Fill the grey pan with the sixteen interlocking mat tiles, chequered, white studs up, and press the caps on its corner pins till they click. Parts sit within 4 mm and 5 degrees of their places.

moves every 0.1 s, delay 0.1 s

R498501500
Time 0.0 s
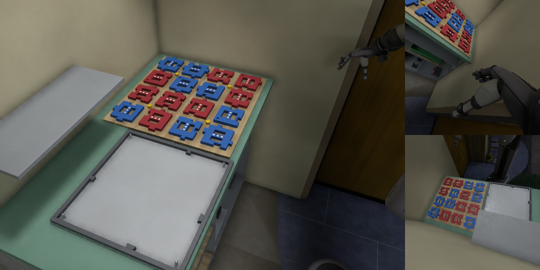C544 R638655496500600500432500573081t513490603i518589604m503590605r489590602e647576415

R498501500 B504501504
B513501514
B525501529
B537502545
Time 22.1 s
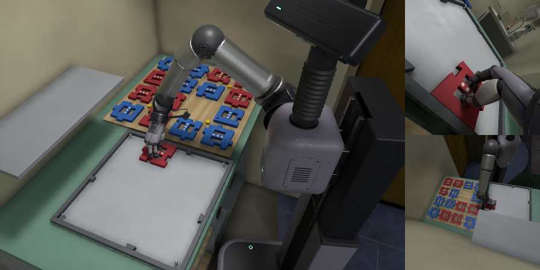C544 R460701439497600498460498408017t512521605i520552606m506550605r492536547e500598439

hold
Rm500503501
hold
Rm500503501
Rm500503501
R498499498
R498496498
R499490499m500503501
R499487500
R500489500t500501500i499501500m499500500
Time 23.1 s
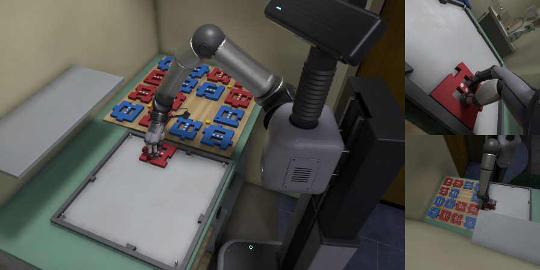C544 R459699439497600499460498408019t512521605i520552606m506553606r492536547e501596438

R499494500
Rt500502500i499501500
Ri499501500
Ri499501500
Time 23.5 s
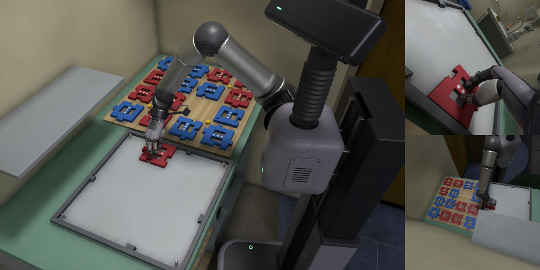C544 R460697439497600499460498408018t513523605i519553606m505553606r492536547e502595437

Ri499501500
Ri499501500
R499501501500501500500i502502499m500503499r500499506
R502498507500504500500
R506494515500507500500r500500505
R511492524500512500500r500499504
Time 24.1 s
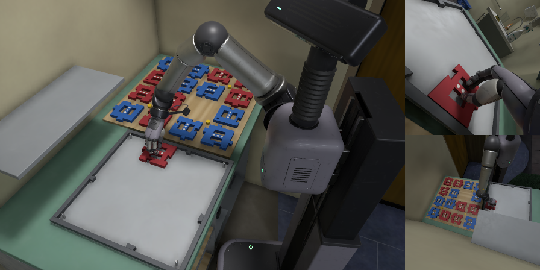C544 R460696440497600499458498409019t513523605i520555605m505555605r492535553e503594438

R516492530500515499500
R520493537500519499500
R524495541500522498500
R527497542500523498500e525486525
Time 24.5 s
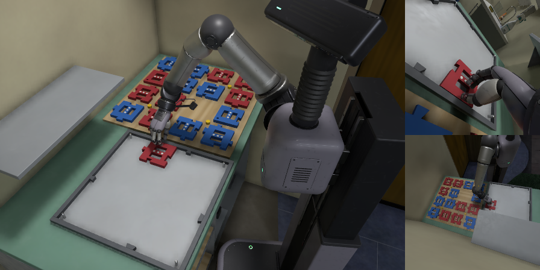C544 R466693450497600499443498418020t513523605i520555605m505556605r492534556e508590443

R529499542500524498500
R531501540500524499500
R532502538500524499500
R534502534500524499500
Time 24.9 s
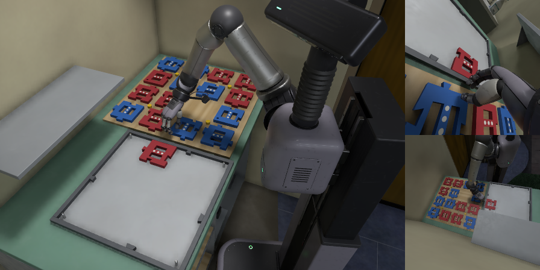C544 R474693462499600499426498433020t513523605i520555605m505556605r492534556e513588448

R535502532500524499500
R536502529499524499500
R536501527499524499500
R537500525499524499500
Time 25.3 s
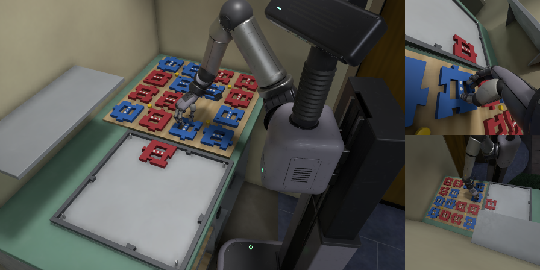C544 R486693474499600499410498456020t513523605i520555605m505556605r492534556e520585453

R538499522499524499500e517494508
R539499520499524499500e509496503
R539498518499524499500e501499499
R539499516500524499500e497501500
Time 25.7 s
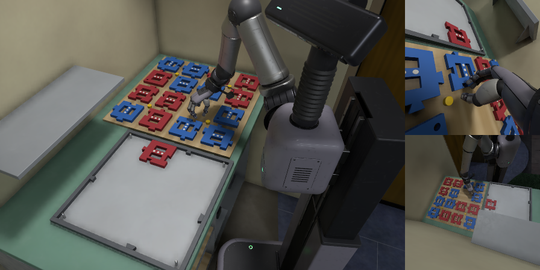C544 R500692482499600497401498485020t513523605i520555605m505556605r492534556e525583455

R539500514500523499500e501501505
R540502511500523499500
R540504508499523499500
R537505506499523499500e505505514
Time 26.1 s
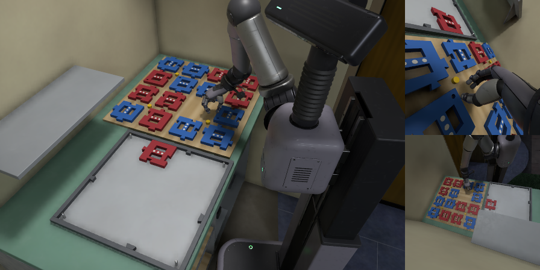C544 R514692487499600497401499511020t513523605i520555605m505556605r492534556e525583455

R533505504499521499500e498509513
R527505502499517500500e496509512
R520505501500513500500e500508513
R512506500500508500500
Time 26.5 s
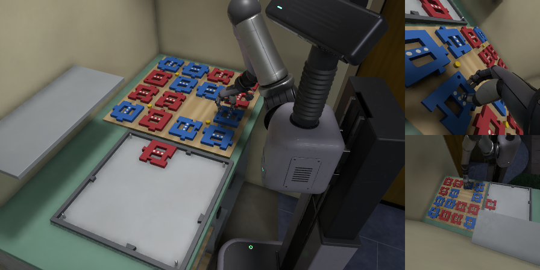C544 R525693488498600495406500533020t513523605i520555605m505556605r492534556e524585457

R505507500
R501508499
R499507499
hold
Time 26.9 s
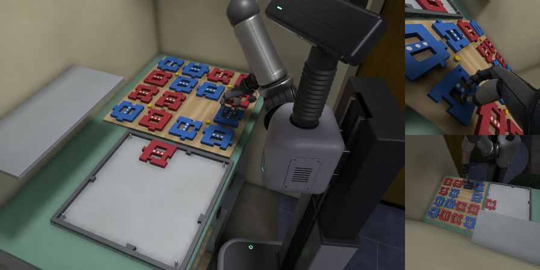C544 R527695489498600495408500538020t513523605i520555605m505556605r492534556e524586460

hold
hold
R496504499500501500500
R494507498
R494509498
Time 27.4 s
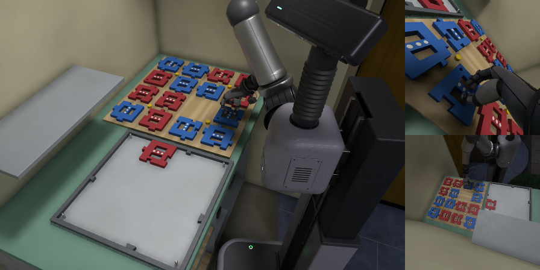C544 R527696489498600495408500538020t513523605i520555605m505556605r492534556e524587460

R495510498
R497509499
R498507499
R498505499
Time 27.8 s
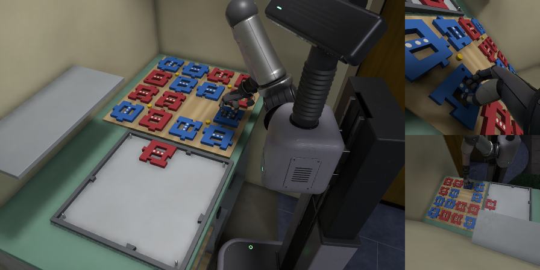C544 R526698488498600495408500539020t513523605i520555605m505555605r492534556e524588463

Rm500500501
hold
Rm501501501
Rm501501501
hold
Rt500507500i500496500m500496501
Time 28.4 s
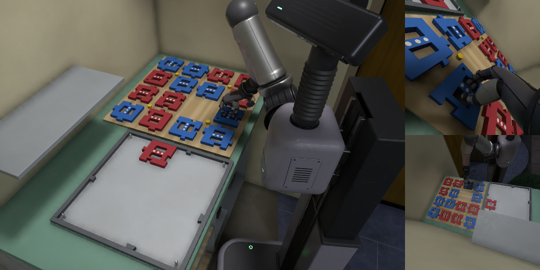C544 R526699489497600496408499539019t513523605i520555605m506554605r492534556e524588463

hold
Rt500502499i500495500m500495500
R498504498499500499500i500495500m500493499
Ri500495500m500493499
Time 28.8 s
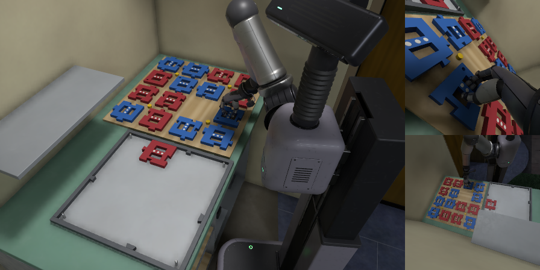C544 R526699489497600496408499539013t512524605i520550605m506550606r492534556e524589463

Rt500505499i500500499m500499499
Rt501511498i499499499m499499499r500500498
Rt501513497i499498499m499498498
R498501499i499496499m500496498r500500497
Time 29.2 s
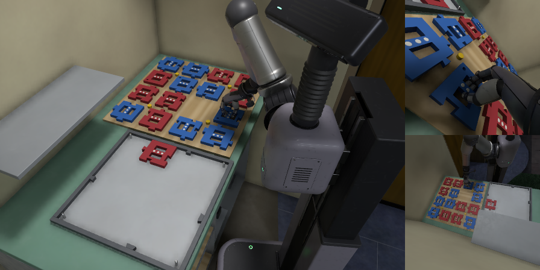C544 R526699488498600495408500539012t512526605i520551605m505550605r492534554e524589463

R497498499t502510497
R497493499r500500498
R497487498m499495498r500500498
R497483498
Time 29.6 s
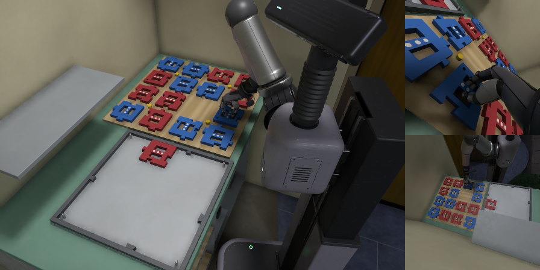C544 R526698488498600495408500539012t513526605i520551605m506550605r492534552e523588462

R493484503500503500500r500500498
R486488510500506500500
R477492520500511500500r500500498
R469494526500514500500
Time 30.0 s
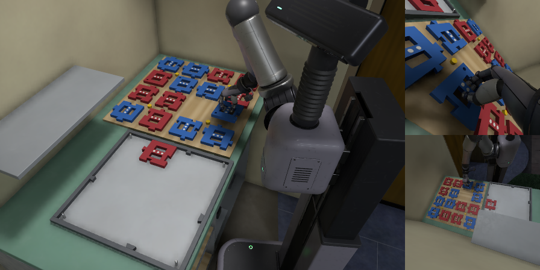C544 R523693491498600495410500544012t513526604i520551605m505550605r492534550e523584455

R461495531501518500500
R454495533501520500500t500509498r500501499
R449496532501522500500
R445497529501523500500
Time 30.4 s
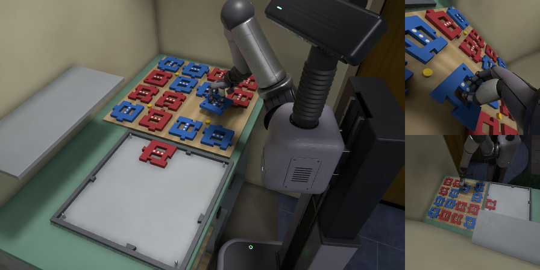C544 R510691502497600495421501562012t512526605i520551605m505550605r492534548e518585451

R444498523501524501500
R443499518501524501500r500501499
R443500511501523501500
R442500504501523500500
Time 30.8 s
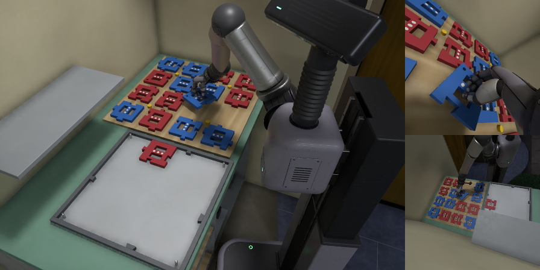C544 R492690509496600497440500580012t512526605i520551605m505550605r492535547e512588447

R443501496500523500500
R443501489500523500500
R444502482500523500500
R444502476501523500500
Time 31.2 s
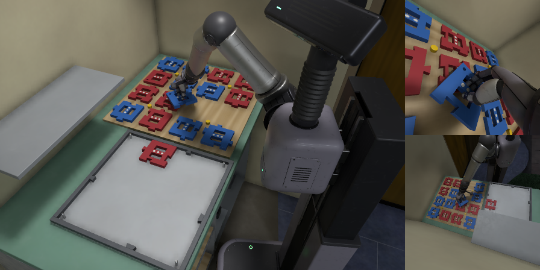C544 R474691507495600498463500593012t512526605i520551605m505550605r492536547e506592441

R446501469501523500500
R449500464501523501500
R455499458500522501500
R460499454500521501500e491510478
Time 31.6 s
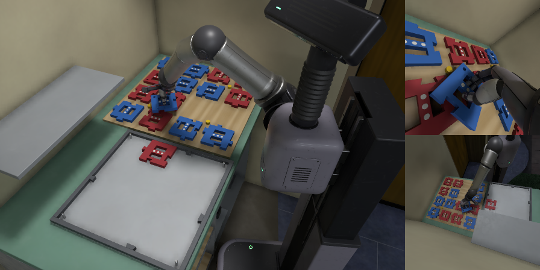C544 R457690497494600500489499599012t512526605i520551605m505550605r492536547e499598431

R465501450500519500500
R468502447500519500500
R471502445500518500500
R473502443500517500500
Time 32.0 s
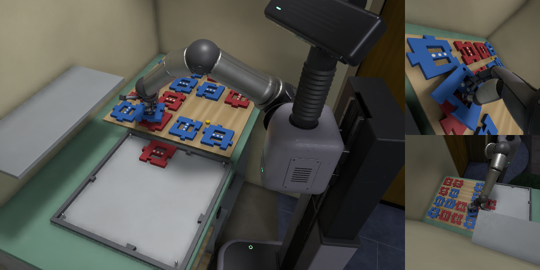C544 R446690480494600501510499599012t512526605i520551605m505550605r492536547e496603422

R475503443500517500500e495511483
R477505443499516499500e496509493
R481505445499515500500e497505500
R486504449500513500500e498503502
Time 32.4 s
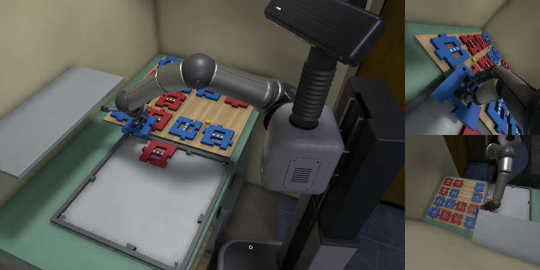C544 R440691464495600502527500596012t512526605i520551605m505550605r492536547e494607417

R490503456500510500500e499500503
R493504465500508500500e500499504
R495506478e500498505
R496508489500503500500
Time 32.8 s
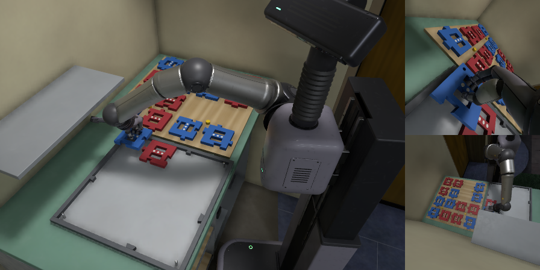C544 R437692450495600502538500592012t512526605i520551605m505550605r492536547e492610417

R497508497
R497506499t500509497i499495498m500496498r500501500
hold
hold
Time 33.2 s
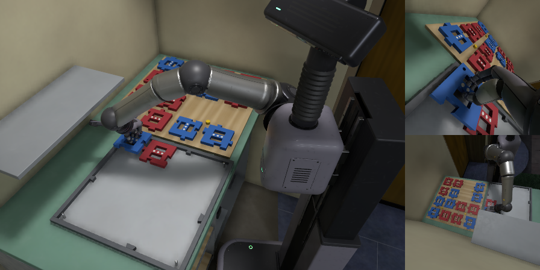C544 R437694449495600503539500592012t512526605i520550605m505550605r492536547e492612417

R498502499
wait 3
R498502499500501500500
R498504498501502500500
R498505498
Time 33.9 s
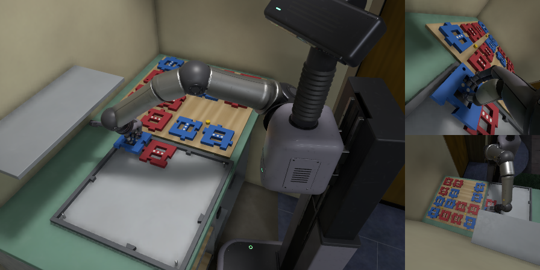C544 R437694449495600503540500592012t512526604i520550605m505550605r492536547e492612417

R498507498
R498507499
R499506499
R498505500
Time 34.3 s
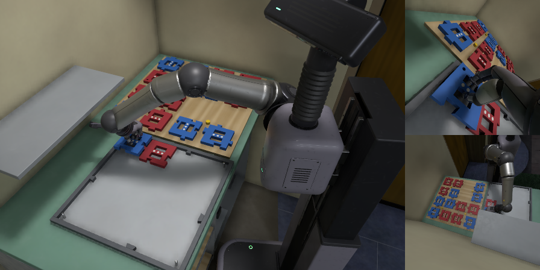C544 R437696449495600503541499591012t512526604i520550605m505550605r492536547e491614417

R498504500
hold
hold
hold
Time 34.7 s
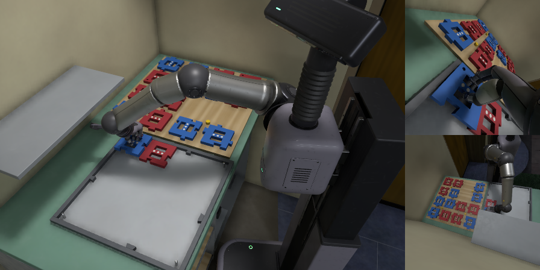C544 R437697449495600503541499591012t512526604i520550605m505550605r492536547e491614417

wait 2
R498502499
hold
R497503499
R497504500
R497505500
R498505500
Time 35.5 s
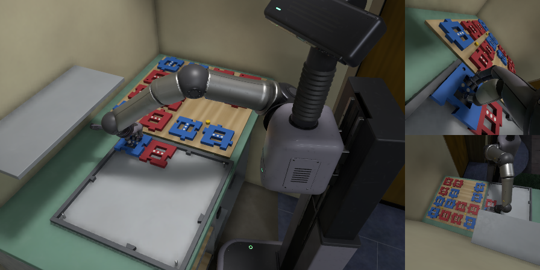C544 R437698449495600503541499591012t512526604i520550605m505550605r492536547e491615417

hold
R498503499
hold
hold
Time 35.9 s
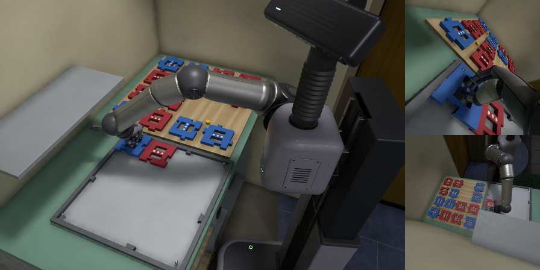C544 R437699449495600503541499591012t512526604i520550605m505550605r492536547e490615417

hold
Rt502509498i499495498m500496499
hold
R498502500500500501500
R498504500501500502500
R498505500
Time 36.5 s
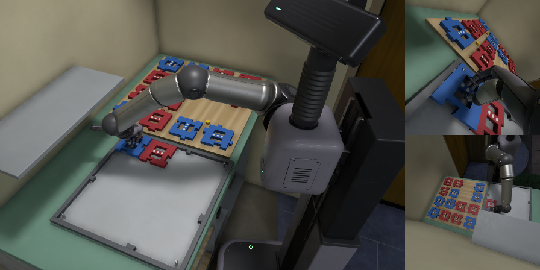C544 R437699449494600503541499591012t512526605i519550605m505550605r492536547e490615417

R498506499501500502500
R497506499
R498506499
R498505499
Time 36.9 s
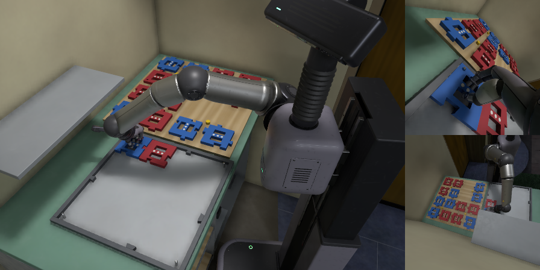C544 R437701449492600504541500591012t512526605i519550605m505550605r492536547e490616416

R498503499
hold
hold
R498503500
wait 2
Rt500496500i500502500m500502500
hold
Rt500496500
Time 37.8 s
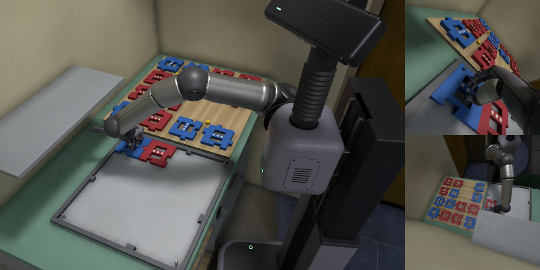C544 R437701449492600504541499591014t512524605i519551605m505550605r492536547e490616416

R498503500t500496500i500502500m500503501
Rt500499500i500501500
Rm501504502
Ri500499500
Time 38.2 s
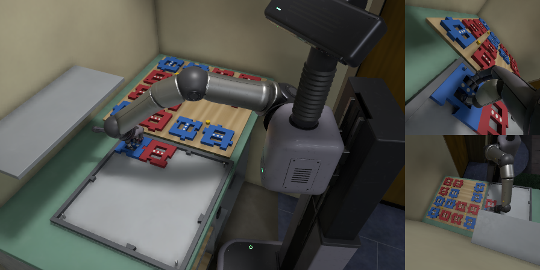C544 R437701449492600504541499591018t512521605i519552605m506551606r492536547e490616416

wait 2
R499501500m500503501
R499499500
R499496500
R499493500m499502500
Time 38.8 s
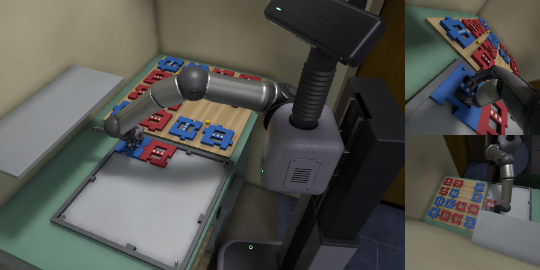C544 R437700449492600504541499591018t512521605i519552605m506552606r492536547e491615416

R498491499
R498492499t500501500i499500500m499499499
Ri499499501
Ri499499500m499500500
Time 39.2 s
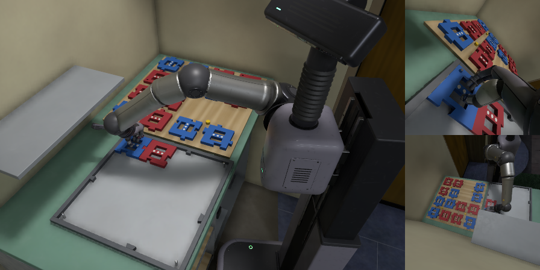C544 R437697449492600504541500591018t512522605i519552605m505552605r492536547e492613416

Ri499499500m499500500
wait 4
R497502500
hold
hold
hold
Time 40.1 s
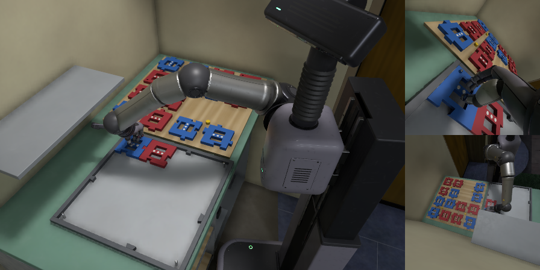C544 R437697449492600504541499591017t512522605i518551605m504552605r492536547e491613416

hold
R504500496498499495500
R511500493496497492500
R518500491496497492500
R520502491e509478504
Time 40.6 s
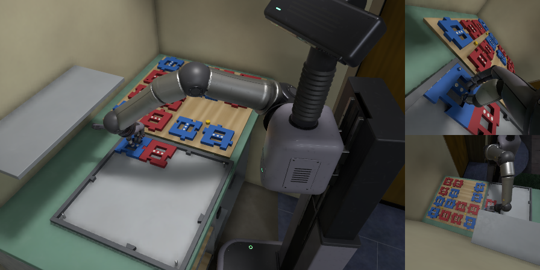C544 R440697448498600501539500592017t512522605i518551605m504552605r492536547e492612416

R515504492e508481506
R508506495e505487509
R502507497e502492507
R498507498e501495505
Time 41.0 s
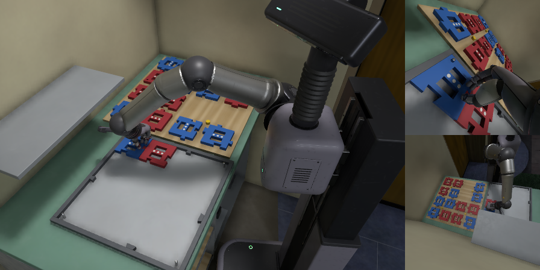C544 R445698446500600500538500592017t512522605i518551605m504552605r492536547e493609417

R498507498e501496504
hold
hold
R498505499m499500500
Rt501498500
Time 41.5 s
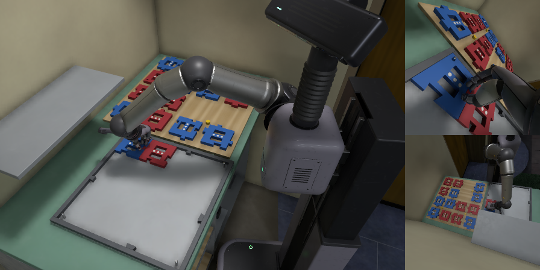C544 R445699446499600500538500592016t512523604i518551605m503552605r492536547e493609418

Rt501497500m499499500
Rt501496500
Rm501500500
R498503498t501499500
R498501498t500501500m500501500
R498497498t500500501i500501500
R498493498m499501500
R498490503t500501500i500503500m500502500r500499501
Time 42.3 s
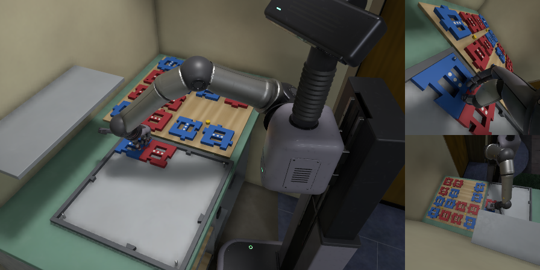C544 R445698445500600500538500592017t512522604i518551605m503552605r492536547e493609418

R500489510500500499500i501504500m501503500r500499504
R502491520500501498500m502502500r500498505
R504493529500501497500i502502500r500498505
R506497537499500497500t501500500r500499504
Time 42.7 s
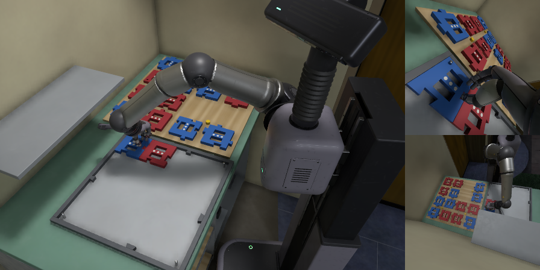C544 R445695448500600500538500592019t512523604i518554605m504555605r492535551e494607419

R508499544499500496500r500500503
R509501549499500496500
R509501552499500496500e505493536
R508501551499500496500
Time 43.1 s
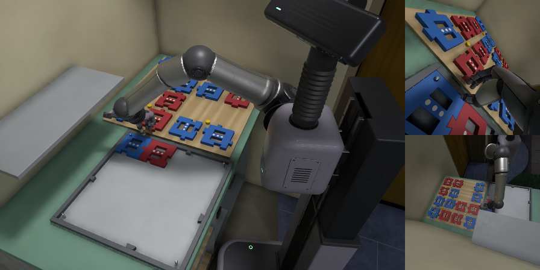C544 R449694463505600498539500592020t513523604i520555605m505555605r492534555e494605428

R507502547498500497500
R506502541499500497500
R504503533
R503503524500500498500
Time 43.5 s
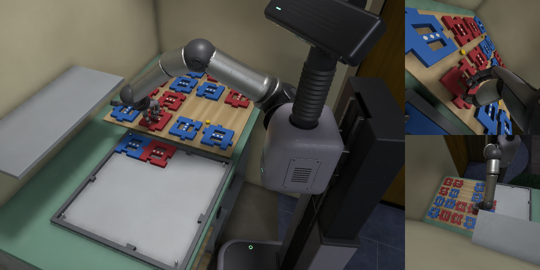C544 R451694477508600496539500592020t513523604i520555605m505555605r492534555e495606436

R501505514
R499505506
hold
hold
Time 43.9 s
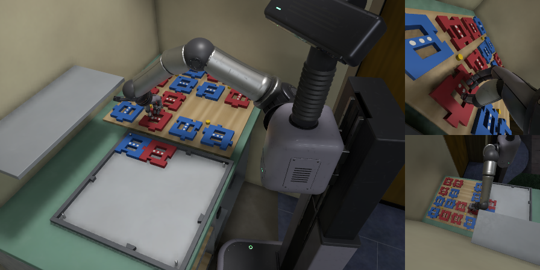C544 R452695483510599496538500592020t513523604i520555605m505555605r492534555e494608439

hold
hold
R501505499
R503508498
R504510498
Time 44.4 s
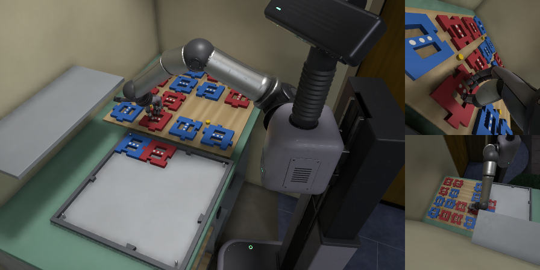C544 R453696483510599496539500592020t513523604i520555605m505555605r492534555e494608439

R502510499
R500510499
R499509499
hold
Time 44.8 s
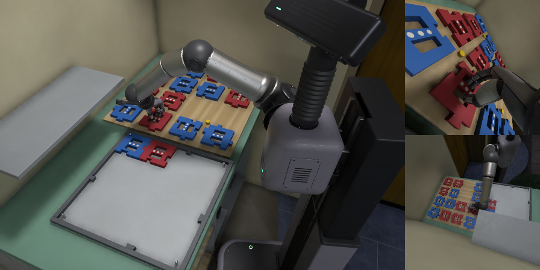C544 R454699483510599496538500592020t513523604i520555605m505555605r492534555e494609439

hold
Rm501501500
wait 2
Rt500504500i500496500m500496500
hold
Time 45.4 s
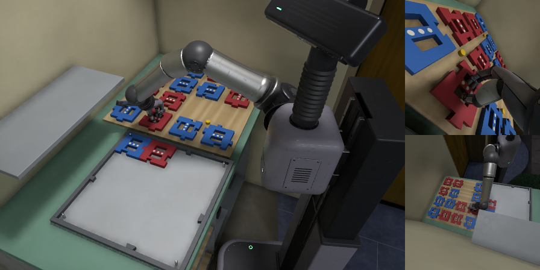C544 R454699483510599497539499592018t513524604i520554605m505555605r492534555e494609439

Rt500504500i500496500
Rt500504500i500501500m500501500
Rt500506498i499498499m500498499
Rt501513495i499493498m500494497r500500498
Rt502519493i498489497m499490496
Rt502518493r500500498
Rt502518493r500500498
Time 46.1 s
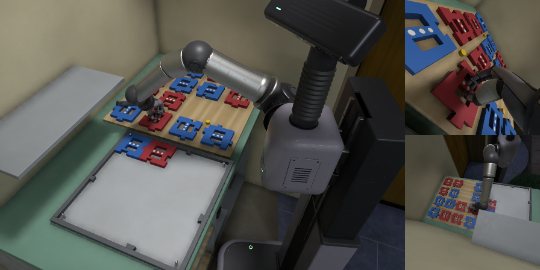C544 R454699483510599496538500592011t513528604i519551605m504551604r492534553e494609439

Rr500500498
Rr500500498
hold
Rr500500498
hold
hold
Rr500501498
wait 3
